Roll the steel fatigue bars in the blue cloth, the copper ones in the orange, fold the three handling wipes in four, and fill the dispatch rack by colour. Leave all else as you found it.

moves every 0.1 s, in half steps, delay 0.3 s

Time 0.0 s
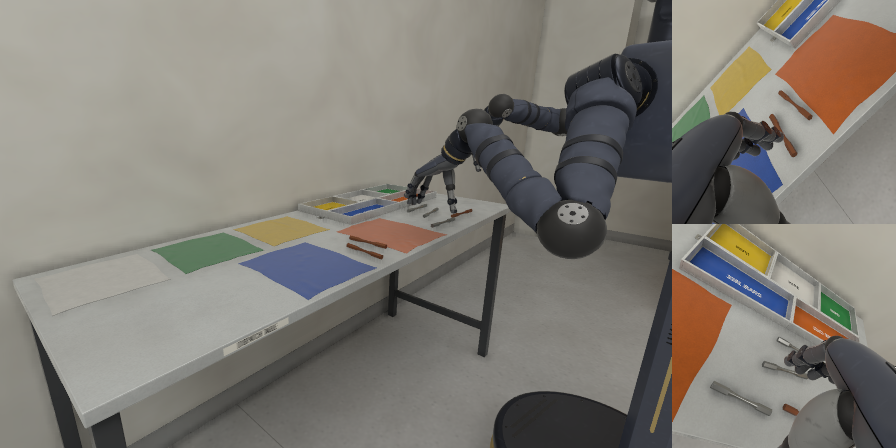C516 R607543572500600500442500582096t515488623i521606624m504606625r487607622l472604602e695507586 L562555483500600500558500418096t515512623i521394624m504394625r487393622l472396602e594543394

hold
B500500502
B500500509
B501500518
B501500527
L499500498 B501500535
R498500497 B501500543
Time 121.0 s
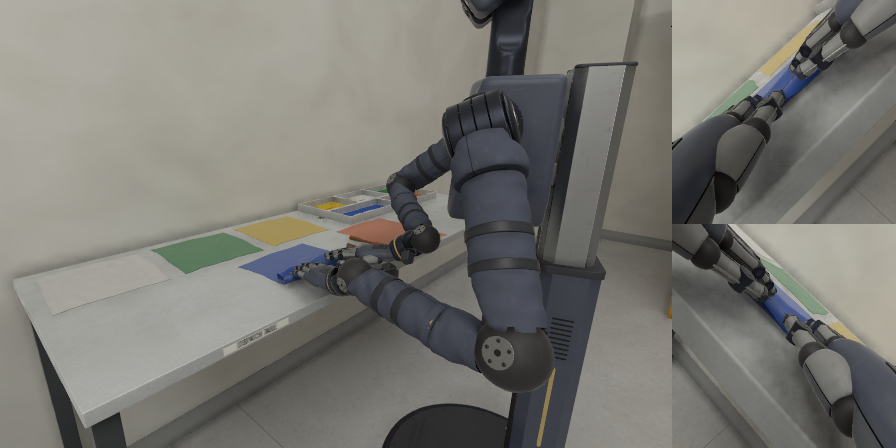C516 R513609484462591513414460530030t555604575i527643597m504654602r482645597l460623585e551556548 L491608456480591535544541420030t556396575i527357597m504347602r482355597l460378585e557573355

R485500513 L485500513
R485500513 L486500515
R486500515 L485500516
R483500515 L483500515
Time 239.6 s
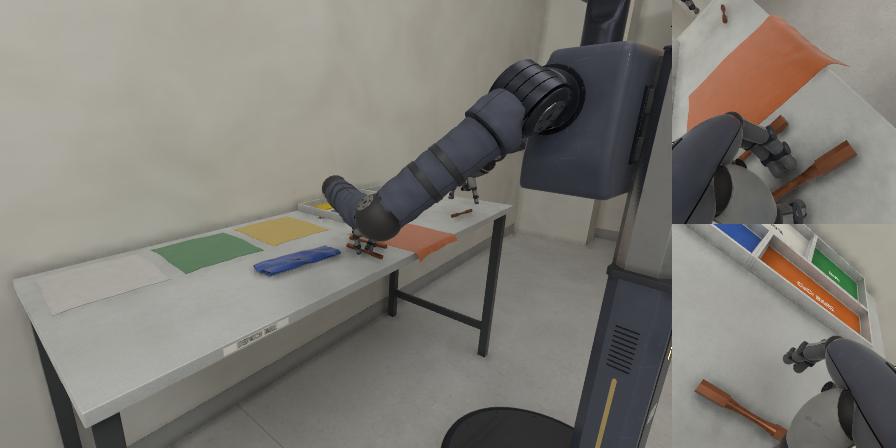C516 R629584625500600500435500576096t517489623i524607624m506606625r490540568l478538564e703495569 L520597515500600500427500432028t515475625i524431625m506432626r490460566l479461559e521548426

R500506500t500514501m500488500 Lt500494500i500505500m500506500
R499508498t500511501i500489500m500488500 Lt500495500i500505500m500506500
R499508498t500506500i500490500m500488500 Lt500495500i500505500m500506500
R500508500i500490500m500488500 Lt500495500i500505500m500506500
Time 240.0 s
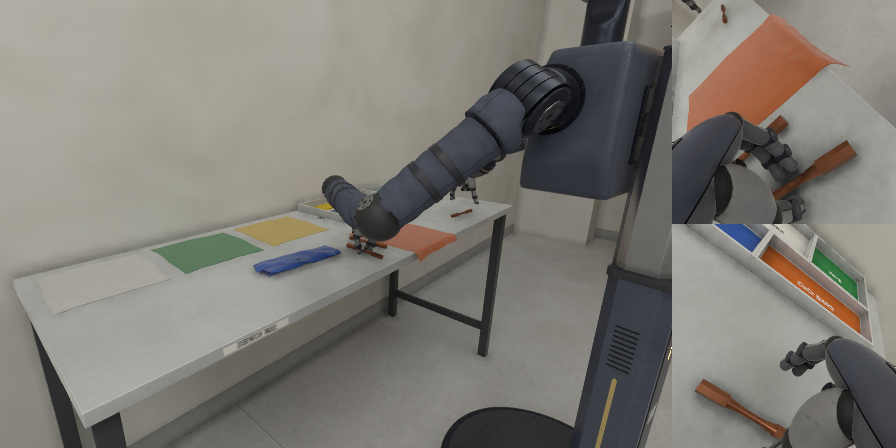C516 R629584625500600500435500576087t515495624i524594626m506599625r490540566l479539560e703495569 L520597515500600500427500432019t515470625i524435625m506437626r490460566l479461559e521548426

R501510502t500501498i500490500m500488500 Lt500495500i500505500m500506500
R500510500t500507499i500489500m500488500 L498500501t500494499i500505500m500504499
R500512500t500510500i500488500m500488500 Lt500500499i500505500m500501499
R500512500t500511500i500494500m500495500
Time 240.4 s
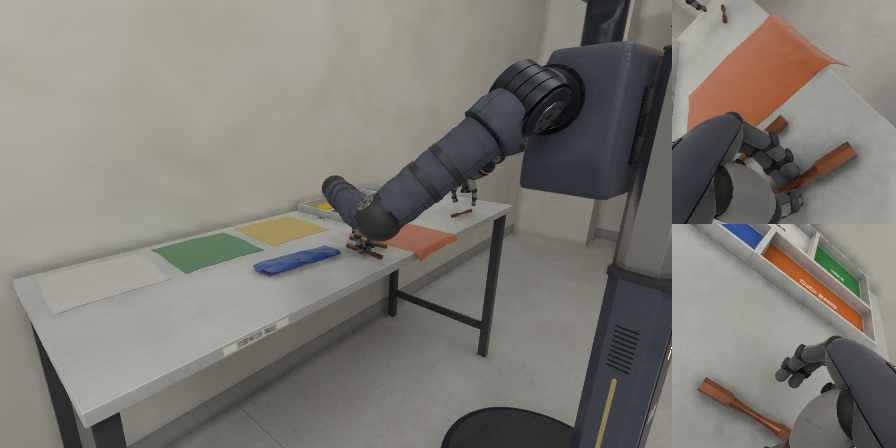C516 R629586625500600500435500576064t515504625i524581626m506584625r490540566l479539560e702496569 L520597515500600500427500432008t515465625i524441625m506443626r490460566l479461559e521548426

R500512500t500511500i500496500m500495500 Lt500491498i499503499m500506498r500500499
R500510500t500511500m500496500 Lt501483495i499504498m499508497r500500497l500499498
R500512500t500500499i500498500m500499500 Lt502478493i498507497m499510496l501500497
R500512500t500504499i500496499m500496499r500500499l500500499 Lt502480493m499510495r500500497l501499497
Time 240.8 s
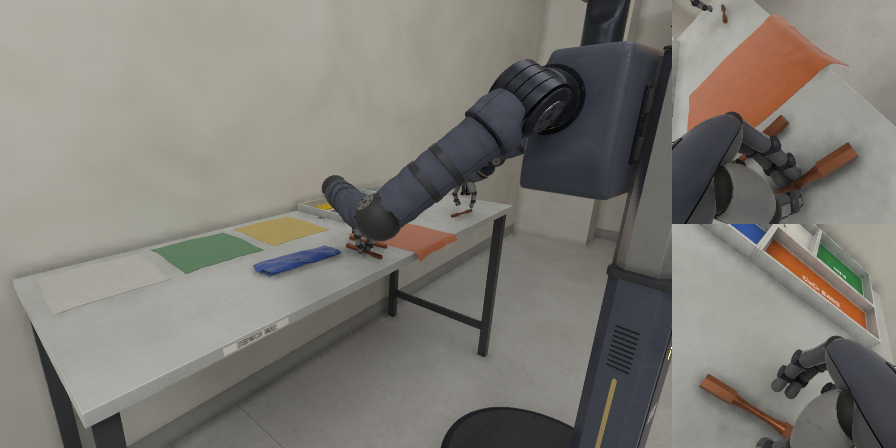C516 R629589625500600500435500576042t515514625i524570626m506572626r490540566l479539560e701497570 L520597516500600500427500432007t515466625i524445626m506444626r490460566l479461559e521548426

R500510500t500503500i500500499m500499500 Li498508497r500500497l501499497
R500510500 Lr500500497
R500512500t500504500i500502500 Lr500500497l500500498
R500512500t500505499i500497500m500498499 Lr500500497l500500498
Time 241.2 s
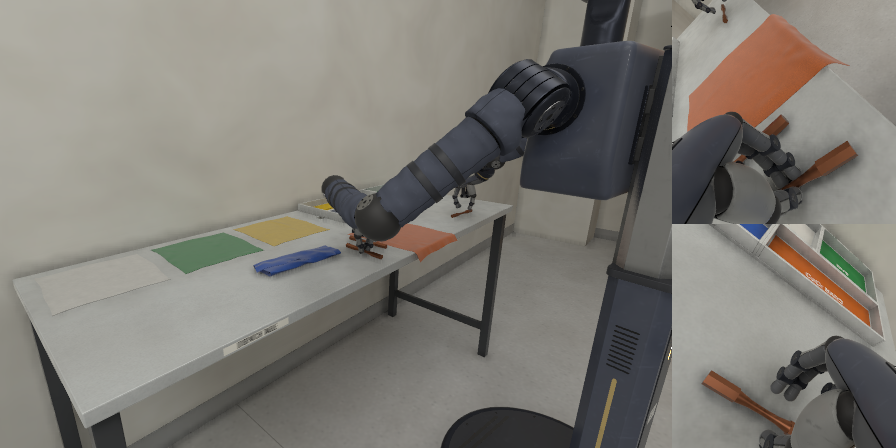C516 R629591625500600500435500576032t515520624i524567625m506568625r490540566l478539560e700498570 L520597516500600500427500432004t515463625i523444626m506444626r490460563l479461556e521548426

R500512500t500501500i500501501m500500499r500500501
R500512500i500501500m500501500 Lr500499498l500499498
R502510499i500501500
R500510500
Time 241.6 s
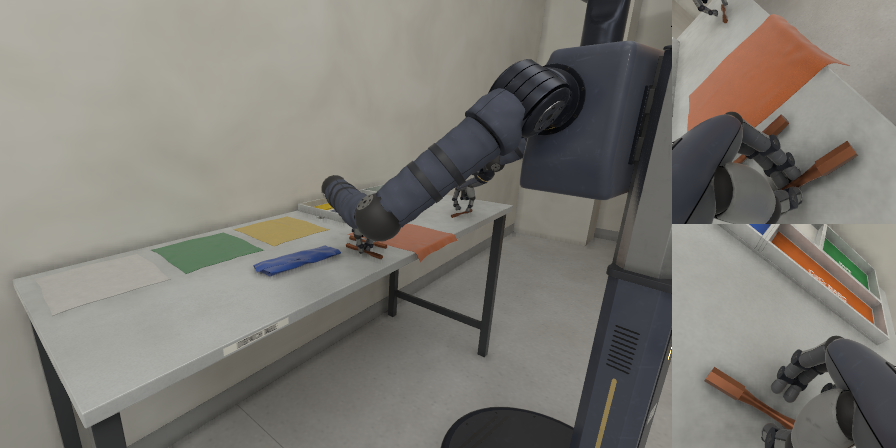C516 R629594625500600500435500576026t515526624i524567625m506567625r490540565l478539559e699499570 L520597516500600500427500432004t515463625i523444626m507444626r491460559l479460554e521547426

R500510500 Lr499499499l500499499
R500510500
R500508500
Lr500499499
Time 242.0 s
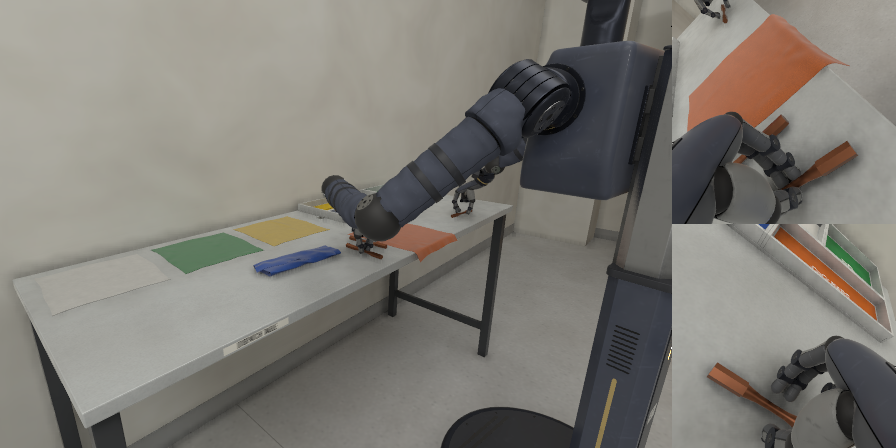C516 R629596625500600500435500576029t515525624i524568625m506569625r490540566l478539559e699501570 L520597516500600500427500432004t515463625i523444626m507444626r491459558l479459552e521547426

hold
Rt500501500
hold
Rt500505500i500496500m500496500
Rt500505500m500495500
Rt500505500i500495500m500495500
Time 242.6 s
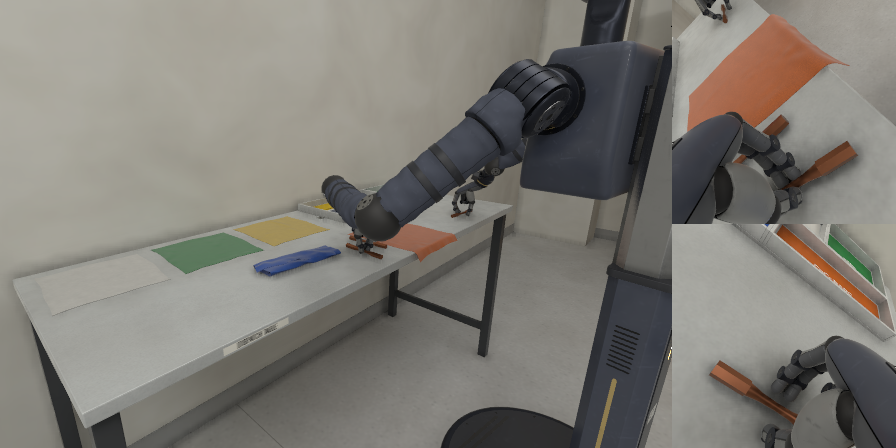C516 R629597625500600500435500576029t515525624i524568625m506569625r490540566l478539559e698502570 L520597516500600500427500432004t515463625i523444626m507444626r490458556l478458551e521547426

Rt500505500i500495500m500495500
Ri500495500m500495500
Rt500505500i500495500m500495500
Rt500505500i500495500m500495500
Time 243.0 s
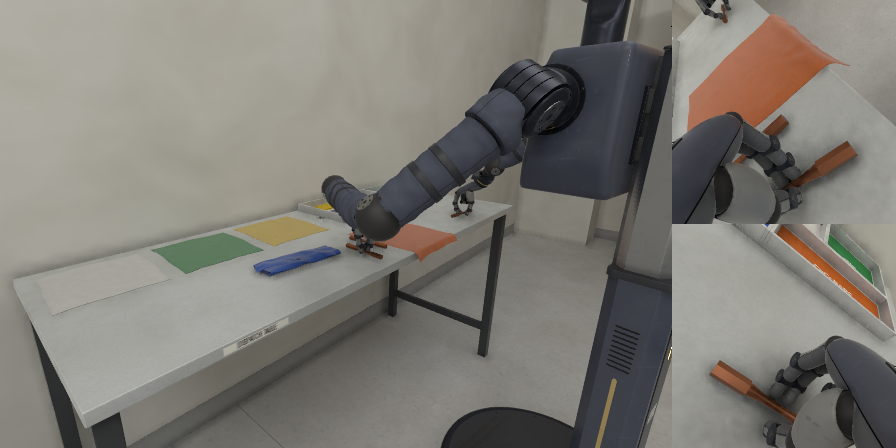C516 R629597625500600500435500576019t515529624i524563625m506564625r490540566l478539559e698502570 L520597516500600500427500432004t515463625i523444626m507444626r490458556l478458551e521548426

Rt500505500i500495500m500495500
Rt500505500i500495500m500495500
Rt500504499i499498499m500499499
Rt501510496i499496498m500496497r500500498l501500499
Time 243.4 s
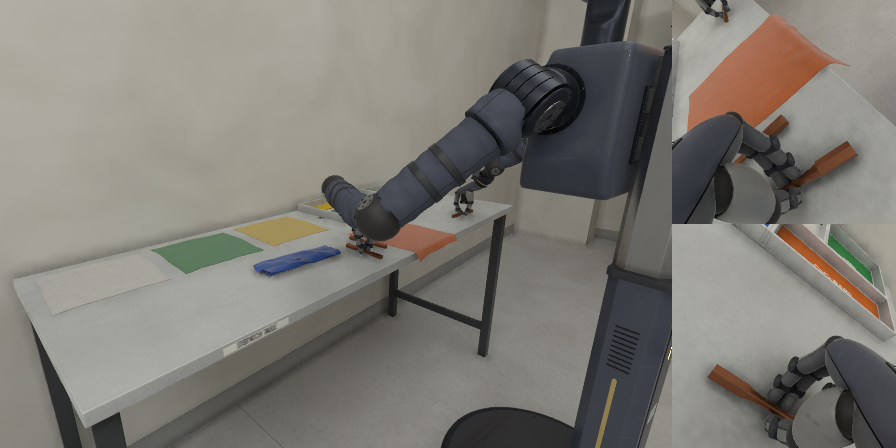C516 R629597625500600500435500576008t515534625i524557626m506558626r490540566l478539559e698501570 L520597516500600500427500432004t515463625i523444626m507444626r490458556l478458551e521548426

Rt502517493i498494497m499494496r500500497l501500497
Rt502518493i498492497m499492496
Rr500500497l501500497
Ri498491497r500500497l501501498
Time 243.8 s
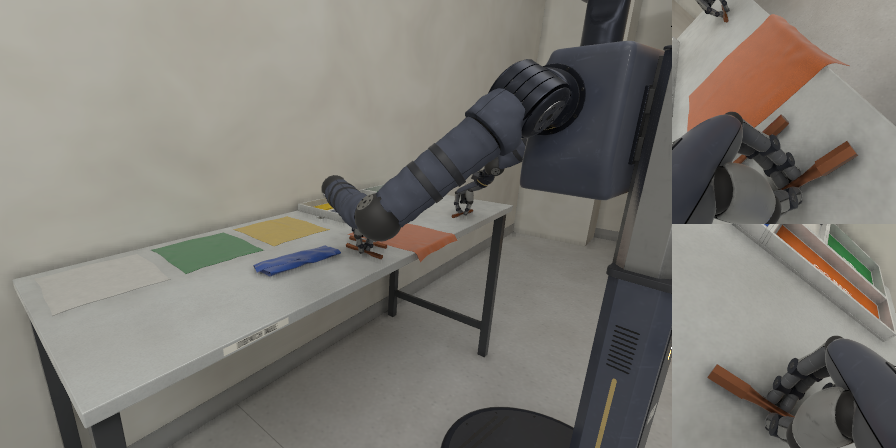C516 R629597625500600500435500576006t515536624i524556625m507556625r490540565l479539559e698501570 L520597516500600500427500432004t515463625i523444626m507444626r490458556l478458551e521548426

Rl501501498
Rt502515495r500500497l500500498
hold
Rr500501497l500500498
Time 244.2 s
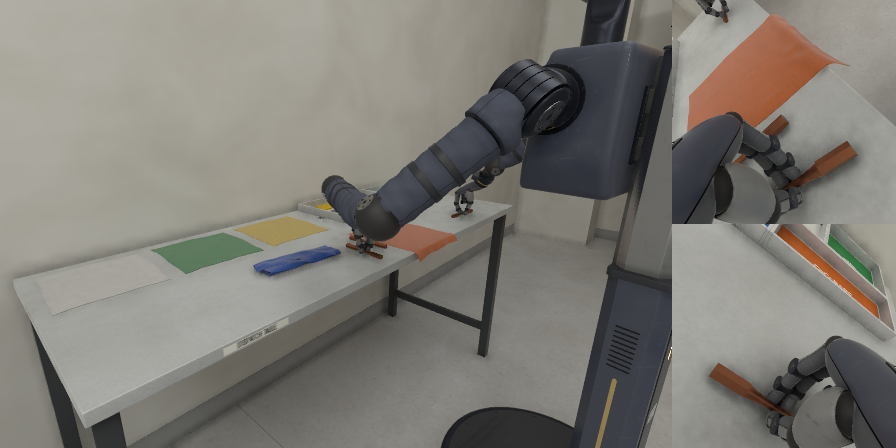C516 R629597625500600500435500576004t515537624i523556625m506556625r490540561l479540555e698502570 L520597516500600500427500432004t515463625i523444626m507444626r490458556l478458551e521548426

hold
hold
Rt501516494r499501498l500501499
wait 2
R500494500 L502494499
R499488498r500502499l500501499 L502488499
R499480498 L500480500
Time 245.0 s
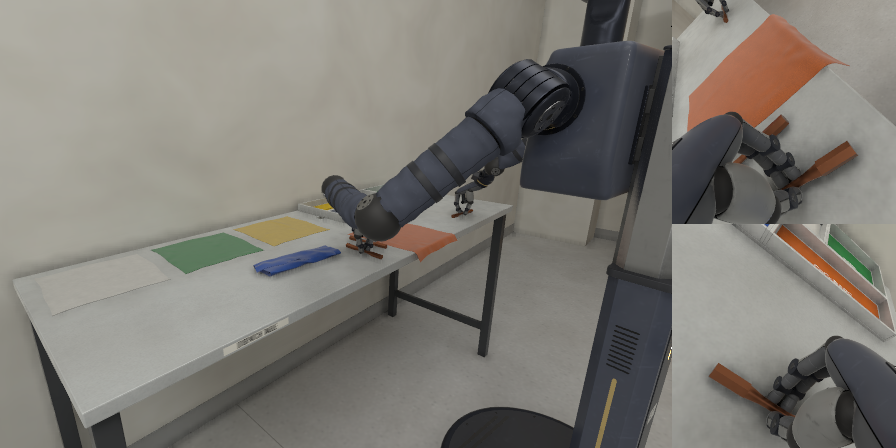C516 R629597625500600500435500576004t515537624i523556626m506556625r490541557l479541552e698502570 L520597516500600500427500432004t515463625i523444626m507444626r490458556l478458551e521548426

R499476498 L500476500
R499474498 L501474502
R499476498e503482500 L501476502
R499478498e503484500 L501478502
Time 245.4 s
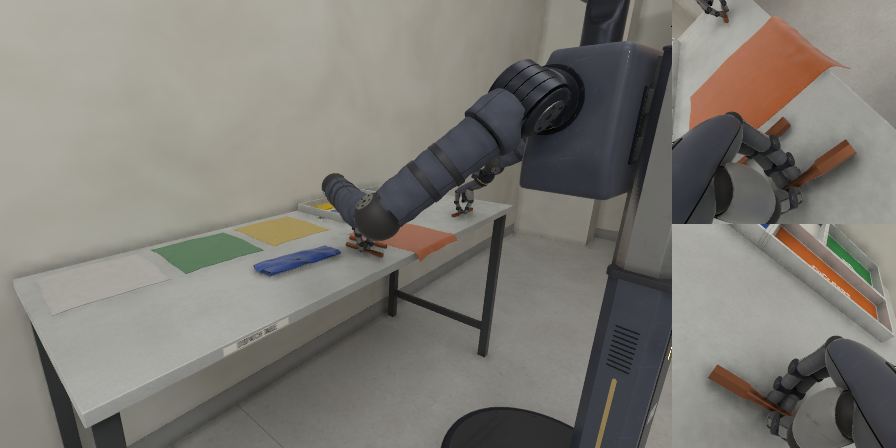C516 R629596625500600500435500576004t515537624i523556626m506556625r490543556l478542551e699501570 L520595516500600500427500432004t515463625i523444626m507444626r490458556l478458551e520547426

R497482500 L500482500
hold
R499496498
hold
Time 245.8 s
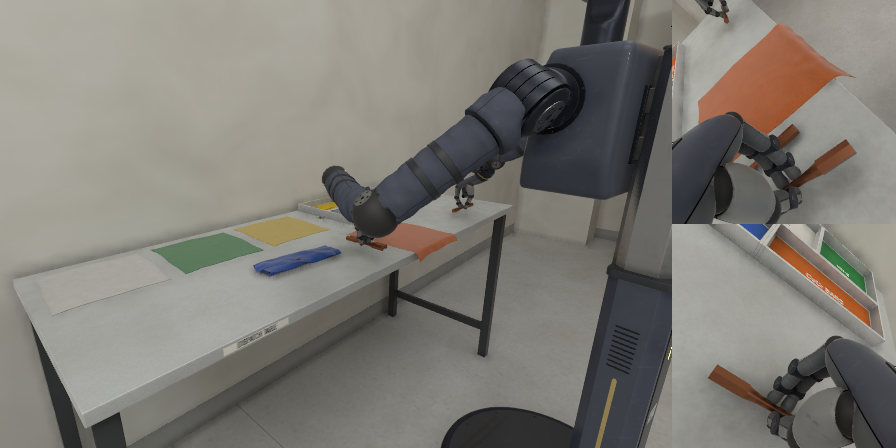C516 R629590625500600500435500576004t515537624i523556626m506556625r490543556l478542551e700497570 L520590516500600500427500432004t515463625i523444626m507444626r490458556l478458551e519546426

hold
R498498494 L508496504500492500500
R496498491500498500500 L516494508500484500500t501482493i499509496r500499499
R493498488 L517494510500482500500
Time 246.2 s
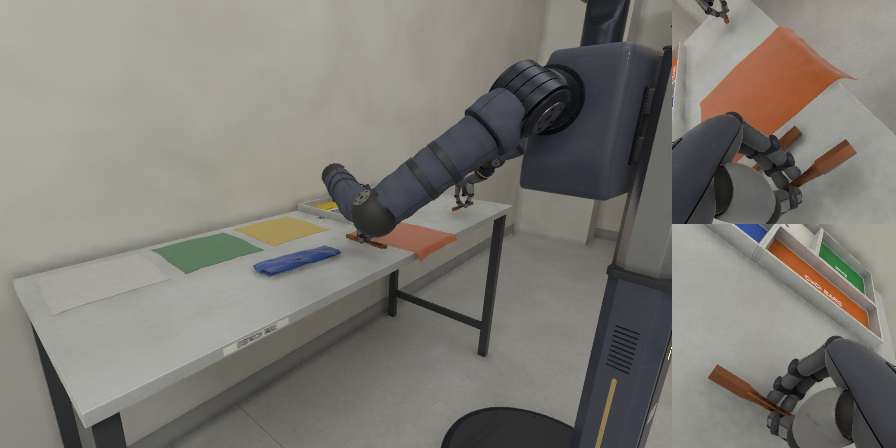C516 R628590625500600500435500576004t515537624i523556626m506556625r490543556l478542551e701497570 L520589516500600500427500432004t515463625i523444626m507444626r490458556l478458551e519545426

R493498488500498500500 L518496511500480500500
R492498486 L521494512500478500500
R490498483500498500500 L522494513500476500500
R490496483500496500500 L523494515500474500500
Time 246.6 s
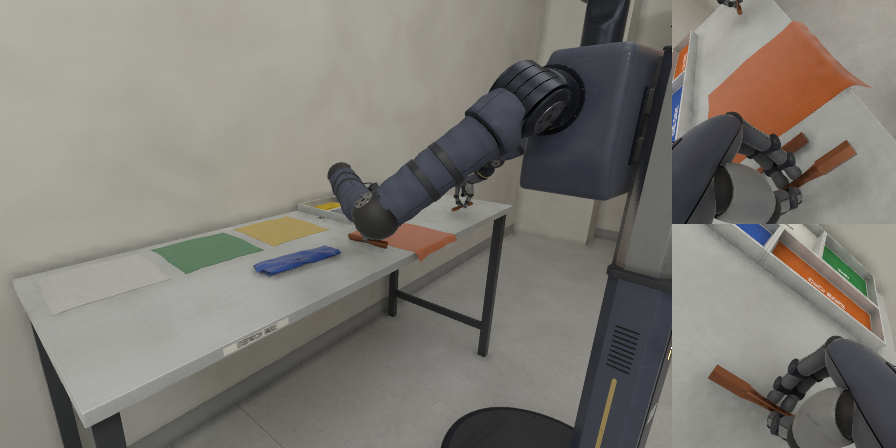C516 R627589623500600500434500575004t515537624i523556626m506556625r490543556l478542551e701497570 L523588518500600500435500424004t515463625i524444625m507444626r490457556l478458551e519546425

R490496483 L526494515503474500500
R489496481500496500500 L526494515503474500500
R487498480 L526494515500472500500
R487498480500498500500 L527494517500472500500
